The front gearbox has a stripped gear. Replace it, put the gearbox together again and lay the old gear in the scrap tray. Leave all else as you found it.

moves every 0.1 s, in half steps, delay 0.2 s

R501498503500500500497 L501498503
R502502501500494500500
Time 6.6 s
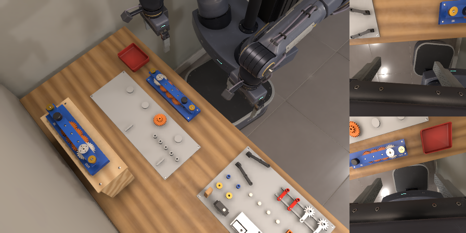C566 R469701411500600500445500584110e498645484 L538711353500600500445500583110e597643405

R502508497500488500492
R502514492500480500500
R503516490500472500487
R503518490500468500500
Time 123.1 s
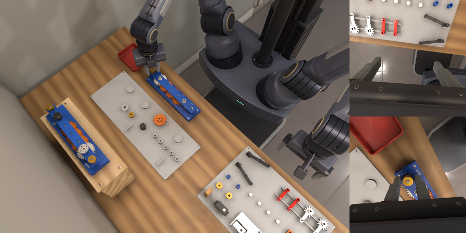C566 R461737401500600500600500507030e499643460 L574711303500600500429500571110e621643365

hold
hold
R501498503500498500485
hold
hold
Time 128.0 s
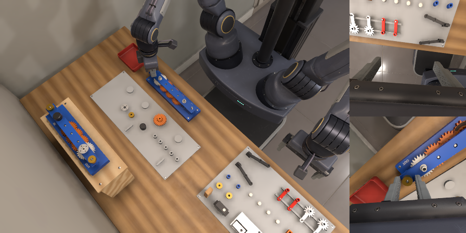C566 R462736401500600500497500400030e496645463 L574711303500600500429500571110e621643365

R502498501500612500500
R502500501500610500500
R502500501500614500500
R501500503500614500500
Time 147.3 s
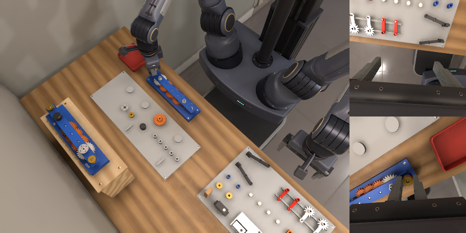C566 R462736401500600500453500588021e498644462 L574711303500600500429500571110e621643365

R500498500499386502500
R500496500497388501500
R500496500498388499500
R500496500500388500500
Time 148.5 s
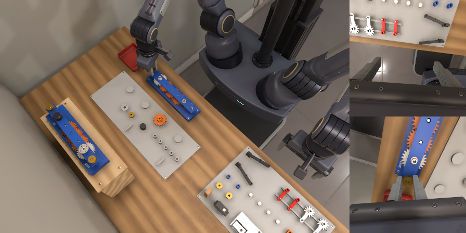C566 R461736401501600500487500401021e496644463 L574711303500600500429500571110e621643365

R502498501500410500500
R502498501500454500500
R502498501500488500500
hold
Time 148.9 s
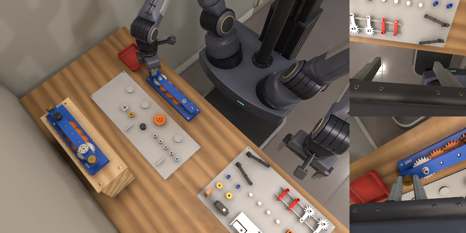C566 R461736401500600500544500410021e496645463 L574711303500600500429500571110e621643365

hold
R502498501500500500514
R502498501500500500509
hold
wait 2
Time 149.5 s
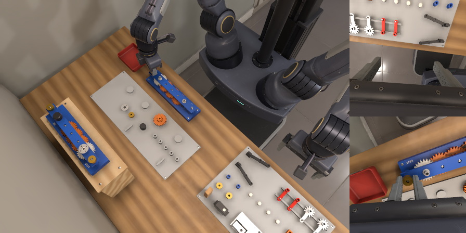C566 R461736401500600500546500411021e496645463 L574711303500600500429500571110e621643365

hold
R501498503500524500500
R501498503500566500500
R501498503500598500500
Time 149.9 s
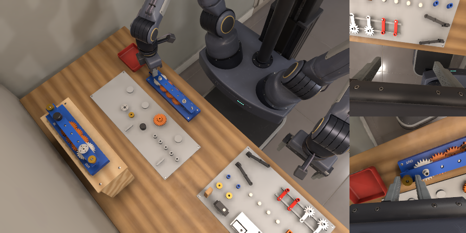C566 R461736401501600500540500408030e496645463 L574711303500600500429500571110e621643365

R501500503500610500500
R502500501500612500500
R502498501500612500500
R502498501500610500500
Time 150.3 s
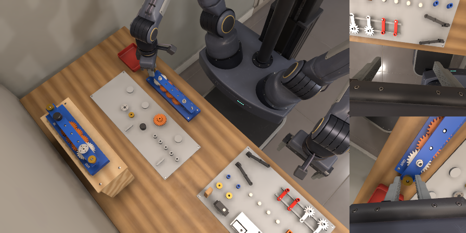C566 R461736401501600500467500406030e497644463 L574711303500600500429500571110e621643365

R502498501500612500500
R502500501500610500500
R501500503500612500500
R501500503500612500500
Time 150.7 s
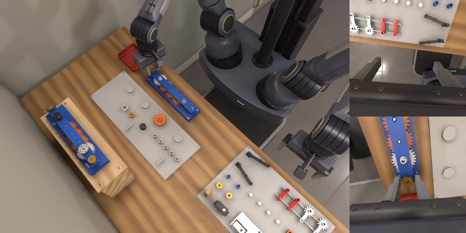C566 R461736401500600499405500468030e497644462 L574711303500600500429500571110e621643365

R502498501500610500500
R502498501500612500500
R502498501500612500500
R501500503500612500500
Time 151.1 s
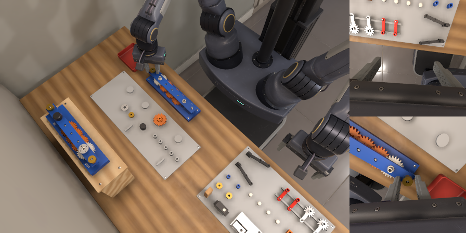C566 R461736401500600499411500545030e498644462 L574711303500600500429500571110e621643365

R501500503500612500500
R502500501500610500500
R502498501500614500500
R502498501500612500500
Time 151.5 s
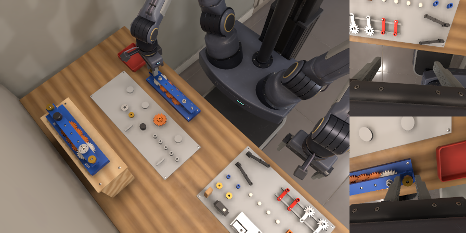C566 R461736401499600500471500596030e498644462 L574711303500600500429500571110e621643365

R501498503498614499500
R502500501498612499500
R501500503500612500500
R501498503500612500500
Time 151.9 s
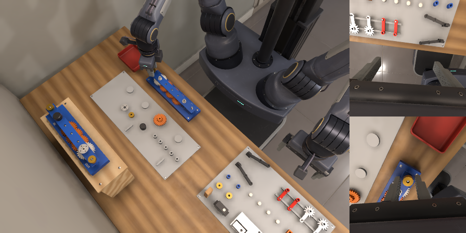C566 R461736401500600500541500591030e499643461 L574711303500600500429500571110e621643365

R501498503500612500500
R502498501500612500500
R502500501500612500500
R500498500500588500500
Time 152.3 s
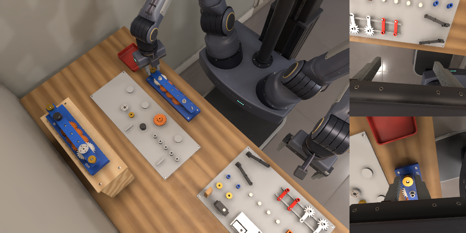C566 R461736401500600500594500534030e499643461 L574711303500600500429500571110e621643365

R502498501500544500500
hold
hold
hold
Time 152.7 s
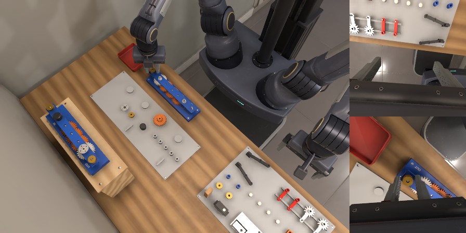C566 R462736401500600500600500495030e500643460 L574711303500600500429500571110e621643365

R501500503500500500487
hold
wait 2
R500498500
hold
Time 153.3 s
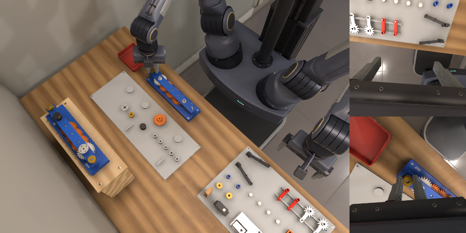C566 R462736401500600501600500494020e500643460 L574711303500600500429500571110e621643365

R500498500499476502500
R500498500499432502500
R500498500500400500500
R500498500500388500500
R502498501500388500500
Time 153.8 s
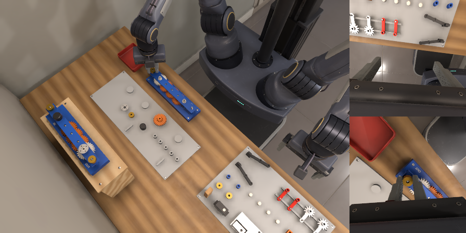C566 R462736401500600500597500525020e499643461 L574711303500600500429500571110e621643365

R502498501500388500500
R502498501498388499500
R500498500498388499500
R500496500500388500500
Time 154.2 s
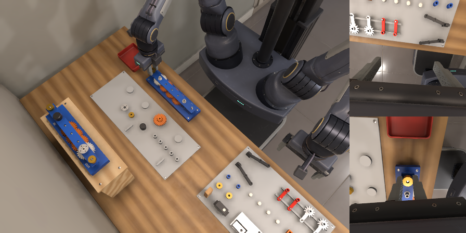C566 R461736401500600501549500587020e499643461 L574711303500600500429500571110e621643365

R500496500499390502500
R500496500499388502500
R500496500500388500500
R500496500500386500500
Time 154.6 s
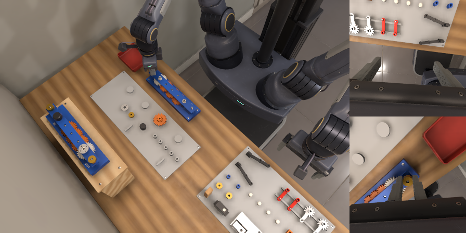C566 R461736401500600500472500596020e498644462 L574711303500600500429500571110e621643365

R502496501500386500500
R500496500499388502500
R500496500499388502500
R500496500498390499500
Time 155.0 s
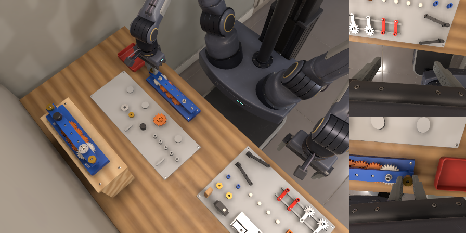C566 R461736401500600500411500545020e498644462 L574711303500600500429500571110e621643365

R500494500500390500500
R500494500499390502500
R500494500499388502500
R500494500497388501500
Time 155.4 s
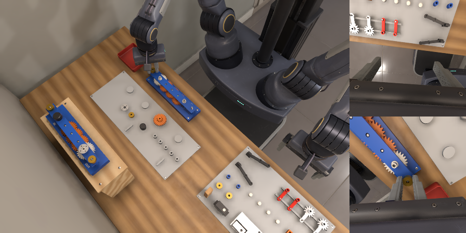C566 R462736401501600500406501467020e497644462 L574711303500600500429500571110e621643365

R500494500497386501500
R500494500499388502500
R500494500499388502500
R500494500499388502500
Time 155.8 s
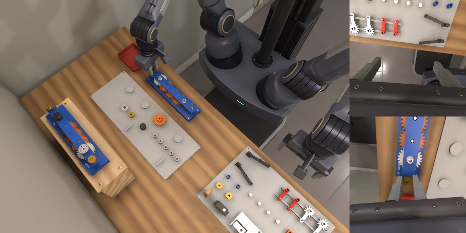C566 R462736401501600500458500409020e497644463 L574711303500600500429500571110e621643365

R501496503500388500500
R501498503500412500500
R502500501500456500500
hold
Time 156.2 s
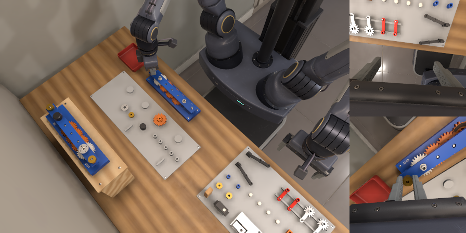C566 R462735401501600500536500407020e496644464 L574711303500600500429500571110e621643365

hold
hold
R501496503
R501494503
R502492501
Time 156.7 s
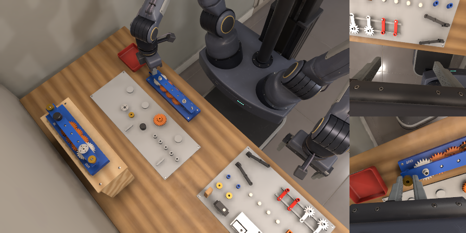C566 R462735401500600500545500411020e496645464 L574711303500600500429500571110e621643365

R502490501
R502488501
R501488503
R501488503
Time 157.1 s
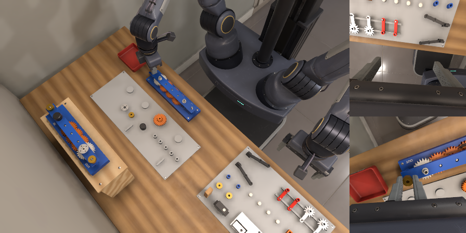C566 R462733401500600500545500411020e497644464 L574711303500600500429500571110e621643365

R501488503
R502490501
R502492501
hold
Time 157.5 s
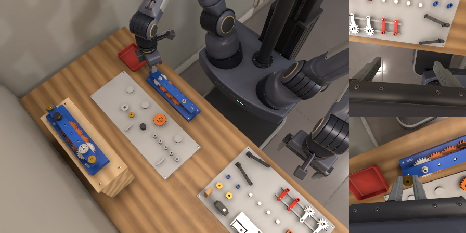C566 R462731401500600500545500411020e498644465 L574711303500600500429500571110e621643365

hold
hold
R493498496500508500500
R485498489500518500500
R478500483500528500500
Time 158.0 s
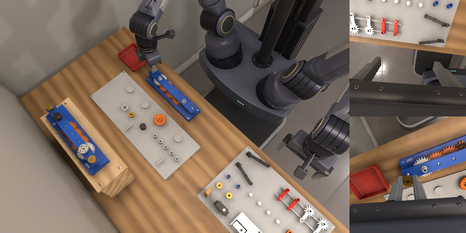C566 R461731401500600500543500410020e497644464 L574711303500600500429500571110e621643365

R474502481500532500500
R469504478500534500500
R466508476499536502500
R464510475499536502500
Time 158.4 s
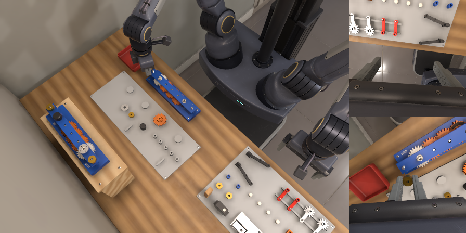C566 R455731396501600500523500403020e493645460 L574711303500600500429500571110e621643365

R464508475500536500500
R465510473500536500500
R467510474499536502500
R467508474499536502500
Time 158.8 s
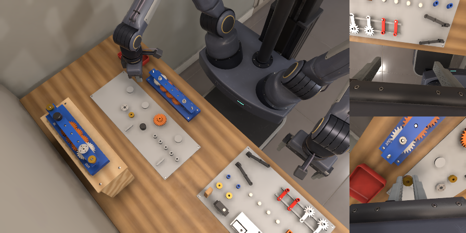C566 R448733391501600500496500400020e487648453 L574711303500600500429500571110e621643365

R464508475500536500500
R465510473500536500500
R463510472500536500500
R465508473499534502500
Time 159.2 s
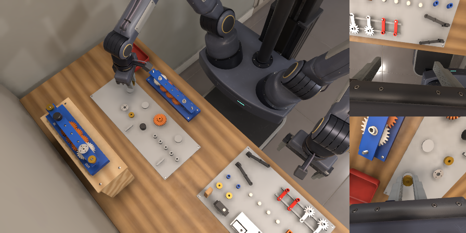C566 R440736385501600500470501404020e482651446 L574711303500600500429500571110e621643365

R465508473499536502500
R464508475500536500500
R464512475500536500500
R469522478499534502500
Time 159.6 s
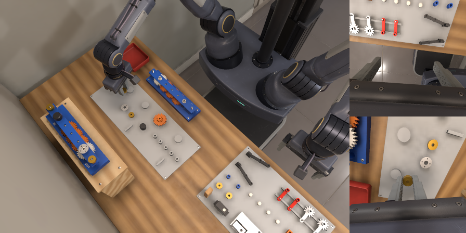C566 R432738379501600500447501415020e477655438 L574711303500600500429500571110e621643365

R478532483499534502500
R487536490497528501500
R497534498498518499500
R501524503500508500500
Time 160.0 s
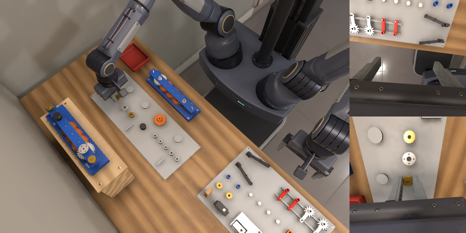C566 R427744375500600500428500430020e474659432 L574711303500600500429500571110e621643365

R502516501
R502508501
R501504503
hold
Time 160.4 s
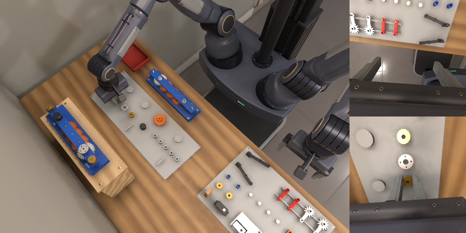C566 R427748375501600500426500433020e473660431 L574711303500600500429500571110e621643365

hold
hold
R502500501500500500512
hold
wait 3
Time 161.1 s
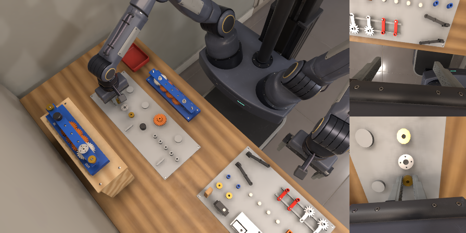C566 R427748375501600500426500433032e473660431 L574711303500600500429500571110e621643365

hold
hold
R499498502
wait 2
R502498501
R502488501500500500504
R502470501
R512456503500500500503
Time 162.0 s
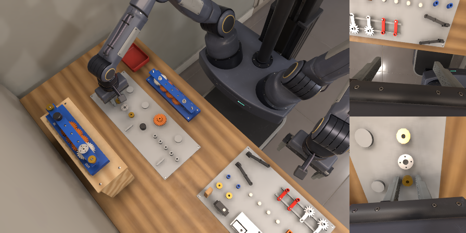C566 R427748375501600500426500433032e473660432 L574711303500600500429500571110e621643365

R530452504
R552460507500500500503
R568470509
R580478509500500500503
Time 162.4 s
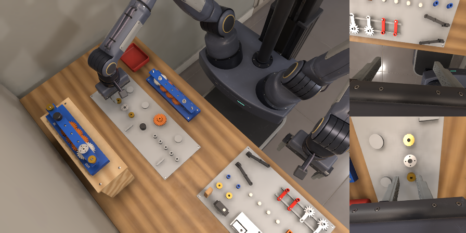C566 R433739375501600500426500433035e477656435 L574711303500600500429500571110e621643365

R583482508
R580482509500500500504
R579482511
R579480511
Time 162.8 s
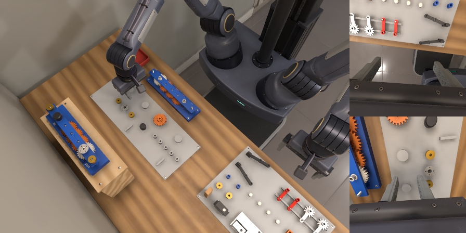C566 R449735377500600500426500433039e485649441 L574711303500600500429500571110e621643365

R580480509
R580484509
R577490510
R573502510500500500505
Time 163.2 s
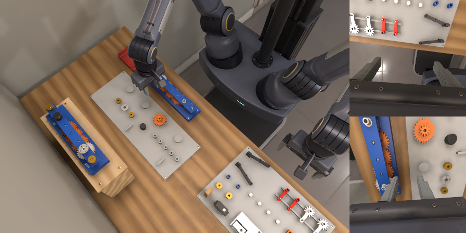C566 R466731379500600500426500433039e492645448 L574711303500600500429500571110e621643365

R568518509
R550530510
R527532506
R510526503499500497496
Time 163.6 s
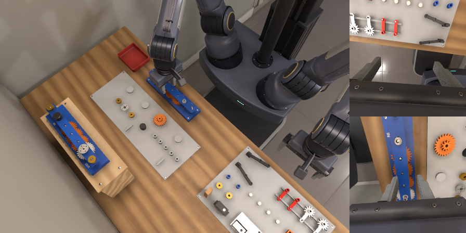C566 R479735381500600500426499433044e495644450 L574711303500600500429500571110e621643365

R502518501
R500512500
hold
R501502503
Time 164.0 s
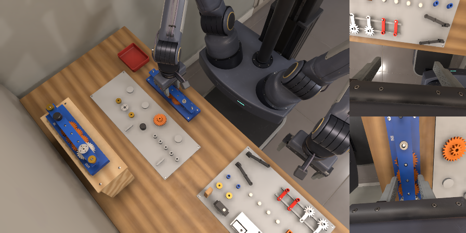C566 R480739381501600499426500433040e494644449 L574711303500600500429500571110e621643365

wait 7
R501500503
hold
hold
hold
R502498501500500500481
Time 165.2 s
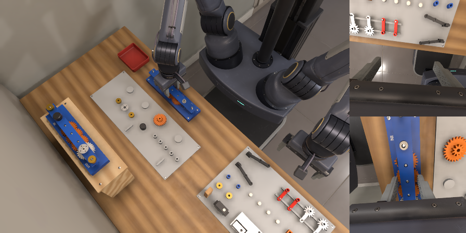C566 R480740381501600499426500433040e494644449 L574711303500600500429500571110e621643365

hold
hold
hold
hold
hold
